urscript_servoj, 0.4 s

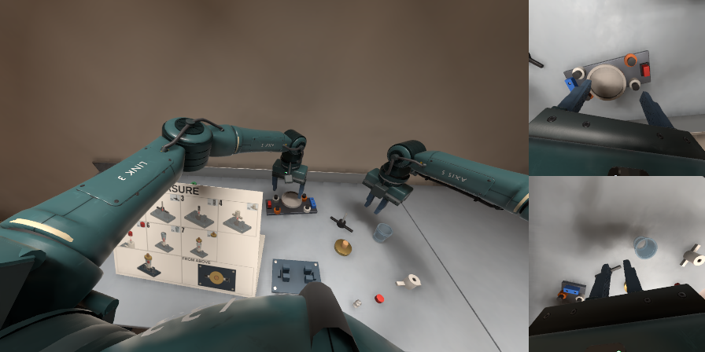R joints 83 34 -96 71 -92 79 -100, 563 -229 110, 0 -1 -100, -68 -74 0, 24. L joints 88 6 -112 52 -78 72 -145, 579 58 91, 0 0 -100, 15 99 0, 87. Torso joints 482. Base. Head 15 41. Camera 111 21 569, 73 20 -66, 26 -97 0
servoj([1.4573, 0.6003, -1.6750, 1.2364, -1.6128, 1.3851, -1.7540]) # right
rq_move(200) # right
servoj([1.5352, 0.1055, -1.9478, 0.8997, -1.3532, 1.2535, -2.5300]) # left
rq_move(54) # left
set_torso([0.482])
set_base([0.000, 0.000, 0.0000])
set_head([0.2621, 0.7169])

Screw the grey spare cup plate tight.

servoj([1.6301, 0.3899, -1.9498, 1.1688, -1.3641, 1.2703, -2.4550]) # left
set_base([0.000, 0.000, 0.0001])
